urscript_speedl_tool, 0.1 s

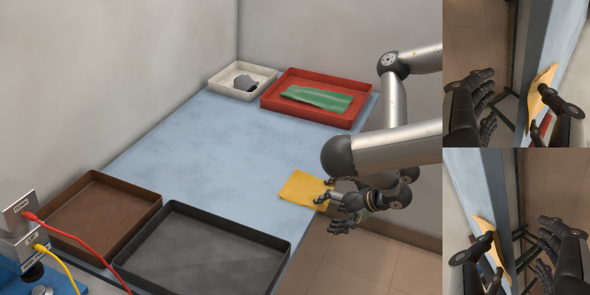R 370 954 1135, -69 64 33, 56 77 -30, 75, tips 0 -47 145, 23 45 147, 0 45 147, -23 45 147. L 320 954 1043, -66 64 39, -56 -77 30, 75, tips 0 47 144, 23 -45 146, 0 -45 146, -23 -45 147. Base. Camera 933, 0 56 83, 100 0 0

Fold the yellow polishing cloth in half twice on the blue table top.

speedl(in_tool([0.004, -0.011, -0.004, 0.00, 0.00, 0.00]), a=5) # right
rq_move(135) # right
set_thumb([0.000, 0.000, 0.000]) # right
set_index([0.000, 0.000, 0.000]) # right
set_middle([0.000, 0.000, 0.000]) # right
set_ring([0.000, 0.000, 0.000]) # right
speedl(in_tool([-0.009, 0.013, -0.010, 0.00, 0.00, 0.00]), a=5) # left
rq_move(134) # left
set_thumb([0.000, -0.008, 0.014]) # left
set_index([0.000, 0.000, 0.000]) # left
set_middle([0.000, 0.000, 0.000]) # left
set_ring([0.000, 0.000, 0.000]) # left
set_base([0.000, 0.000, 0.00])
